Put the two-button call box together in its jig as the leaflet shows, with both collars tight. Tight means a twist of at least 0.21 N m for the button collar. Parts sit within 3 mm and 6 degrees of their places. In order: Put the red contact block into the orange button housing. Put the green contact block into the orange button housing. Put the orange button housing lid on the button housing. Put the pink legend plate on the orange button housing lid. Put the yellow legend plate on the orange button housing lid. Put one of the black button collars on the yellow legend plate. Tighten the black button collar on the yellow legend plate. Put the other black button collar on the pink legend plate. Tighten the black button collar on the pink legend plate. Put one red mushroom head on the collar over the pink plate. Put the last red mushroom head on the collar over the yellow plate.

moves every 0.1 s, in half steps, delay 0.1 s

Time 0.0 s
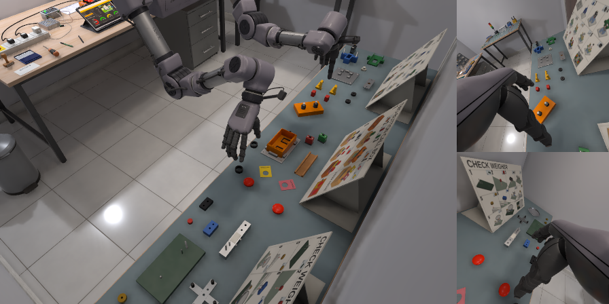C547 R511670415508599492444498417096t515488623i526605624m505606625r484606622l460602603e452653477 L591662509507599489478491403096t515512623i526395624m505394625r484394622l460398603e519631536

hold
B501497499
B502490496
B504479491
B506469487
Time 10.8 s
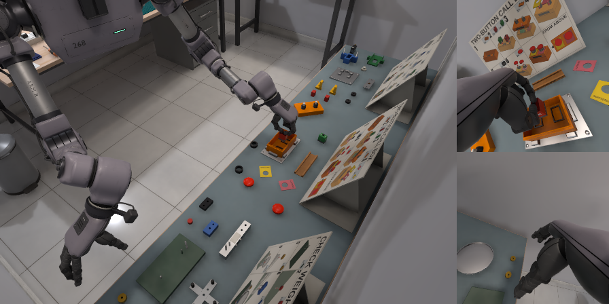C547 R421670323506599490425498434096t515488623i526605624m505606625r484606622l460602603e381653398 L547708467504600498410504542000t515464608i521447610m505456563r488457556l472460551e466657537

L496540497
L498532500
L500518500
hold
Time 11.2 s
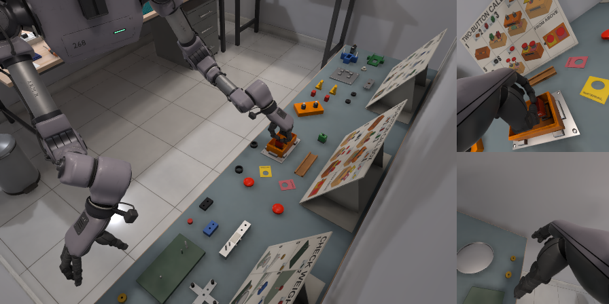C547 R421670323506599490425498434096t515488623i526605624m505606625r484606622l460602603e381653398 L545715465504600498410504543000t515464608i521447610m505456563r488457556l472460551e462660533

hold
hold
hold
L502500500500500502500
L504502499498500502500
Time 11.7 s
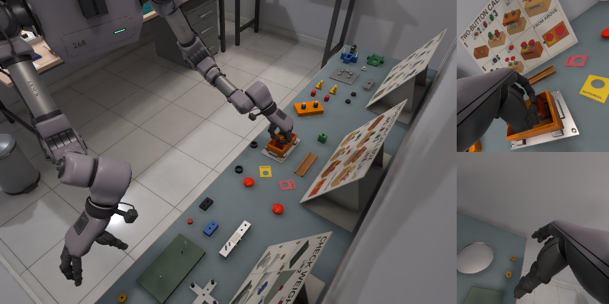C547 R421670323506599490425498434096t515488623i526605624m505606625r484606622l460602603e381653398 L545716465504600498410504543000t515464608i521447610m505456563r488457556l472460551e462660532

L504502499498500502500
L500504500
L500508500
L500510500
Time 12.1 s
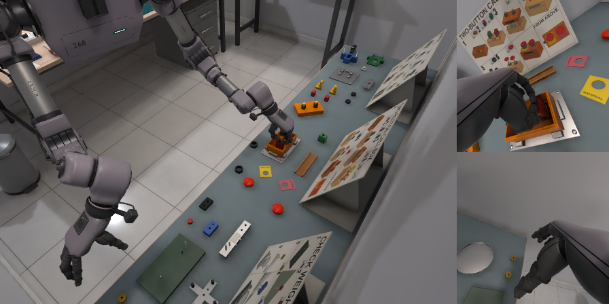C547 R421670323506599490425498434096t515488623i526605624m505606625r484606622l460602603e381653398 L546717465503600497410504543000t515464608i521447610m505456563r488457556l472460551e463659532

L500512500
L500512500
L500512500
L500512500
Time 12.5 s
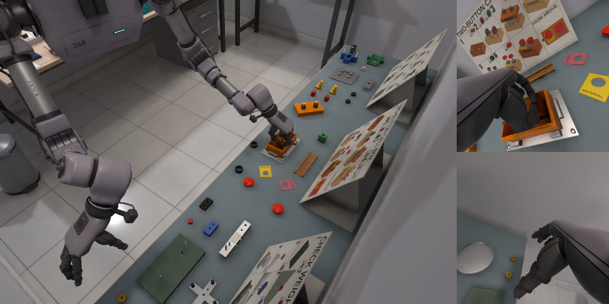C547 R421670323506599490425498434096t515488623i526605624m505606625r484606622l460602603e381653398 L546719465502600497410504543000t515464608i521447610m505456563r488457556l472460551e463660531

L498514502
L497518504
L495522503
L495522503
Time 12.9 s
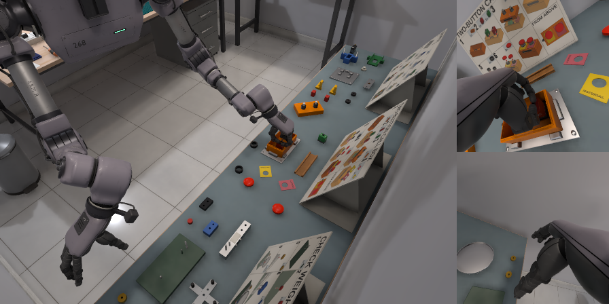C547 R422670323506599490425498434096t515488623i526605624m505606625r484606622l460602603e381653398 L546720465503600496410504543000t515465607i521447609m505456563r488457556l472460551e462660531

L495522503
L495522503
L497522504
L498500502
hold
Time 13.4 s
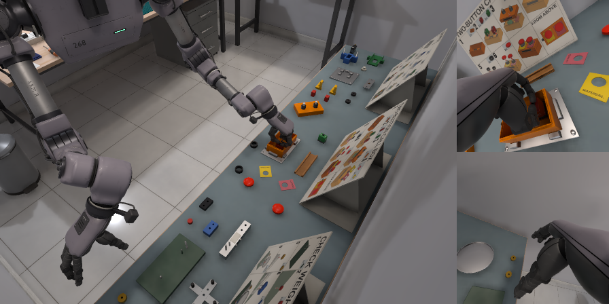C547 R422670324506599490425498434096t515488623i526605624m505606625r484606622l460602603e381653398 L546720465503600496410505543000t515466606i521448608m505456563r488457556l472460551e462660531

L500502500500500500500
hold
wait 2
L502500502
L502496502
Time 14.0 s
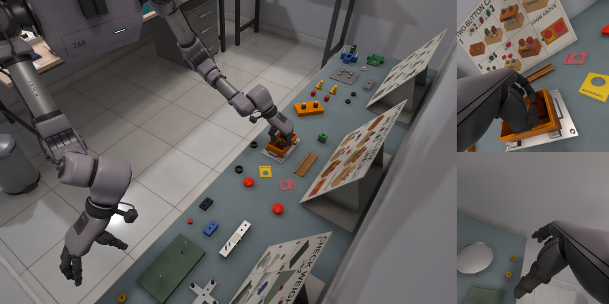C547 R421670323506599490425498434096t515488623i526605624m505606625r484606622l460602603e381653398 L546720465503600496410504543000t515465607i521448609m505456563r488457556l472460551e462660531

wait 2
L500498500
hold
Lt502488494i499512492l500499500
Lt501496498i500504497l500499500
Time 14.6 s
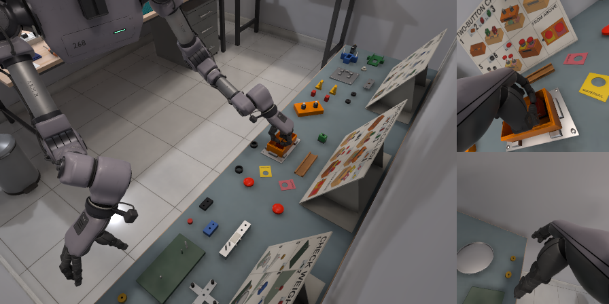C547 R421670323506599490425498434096t515488623i526605624m505606625r484606622l460602603e381653398 L546719465503600497410504543000t515464608i521447610m505456563r488457556l472460551e462660531

Lt500501500i500499500l500501500
Ll500501500
Lt500502500i500499500
Li500498500
L500500500t500504500i500497500
L500488500t500506500i501491500m500501505r500502504l500501504
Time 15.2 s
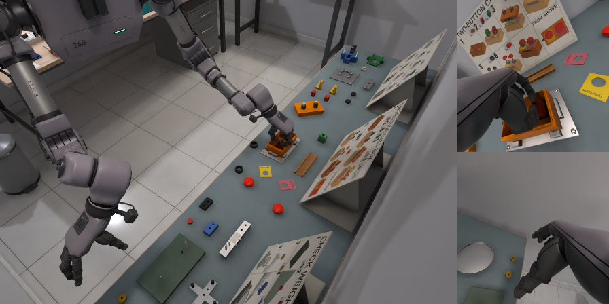C547 R421670323506599490425498434096t515488623i526605624m505606625r484606622l460602603e381653398 L546719465503600497410504543000t515466608i521446610m505456563r488457556l472461551e462660531

L506476503m500500506r500503506l500501506
L527472510m500500506r500502507l500501506
L554476519502504500500t500500501m500500506r500501506l500501505
L587486528502508502500t501499501i500499500m500500505r500500504
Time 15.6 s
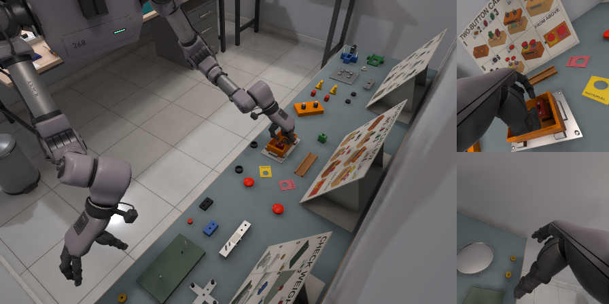C547 R421670323506599490425498434096t515488623i526605624m505606625r484606622l460602603e381653398 L548716466503600496410504543010t515471608i522438610m505456568r489460561l473462556e465659533

L608494535502510502500m500500504r500500503
L621498539502510500500
L621502541504512501500
L612508538504510501500
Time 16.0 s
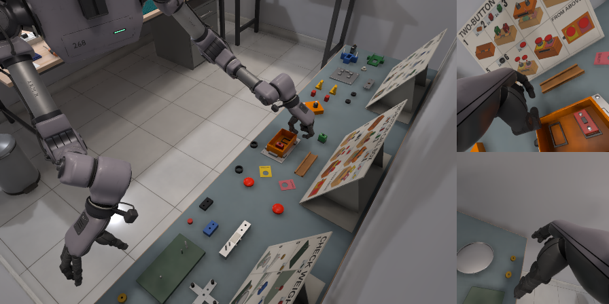C547 R421670323506599490425498434096t515488623i526605624m505606625r484606622l460602603e381653398 L569714473501600498413502549009t516471609i522437610m505456574r489460566l473463559e482652532

L602510534502510500500
L575510526502508500500
L542506515
L517506507
